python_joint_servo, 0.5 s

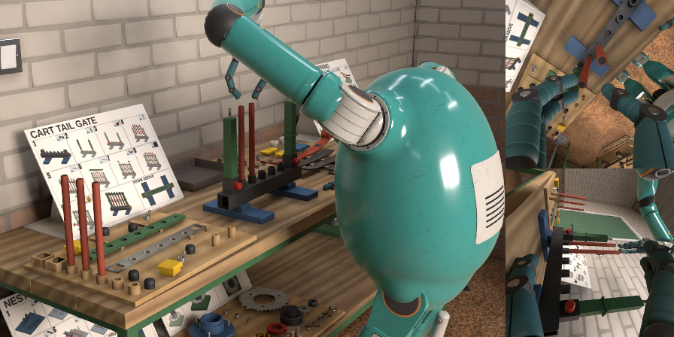R joints 69 81 -124 116 45 70 -10, 287 -174 961, 23 95 21, -23 -16 96, 126, tips 0 -75 146, 12 74 147, -12 74 147. L joints 127 48 -85 90 -60 94 -76, 430 54 1182, 5 3 -100, -80 -59 -5, 29, tips 0 23 146, 12 -22 146, -12 -22 146. Torso joints 482. Base. Camera -721 1568 1523, 58 -77 -28, -80 -60 -1
right.servo_j([1.204, 1.407, -2.159, 2.031, 0.784, 1.225, -0.179])
right.gripper.move(0.126)
right.move_thumb(0.000, -0.075, 0.146)
right.move_index(0.012, 0.074, 0.147)
right.move_middle(-0.012, 0.074, 0.147)
left.servo_j([2.218, 0.837, -1.480, 1.563, -1.051, 1.640, -1.320])
left.gripper.move(0.029)
left.move_thumb(0.000, 0.023, 0.146)
left.move_index(0.012, -0.022, 0.146)
left.move_middle(-0.012, -0.022, 0.146)
torso.move(0.482)
base.move(0.000, 0.000, 0.000)

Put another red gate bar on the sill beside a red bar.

left.servo_j([2.177, 1.136, -1.524, 1.705, -1.037, 1.663, -1.212])
left.gripper.move(0.032)
left.move_thumb(0.000, 0.025, 0.146)
left.move_index(0.012, -0.023, 0.146)
left.move_middle(-0.012, -0.024, 0.146)
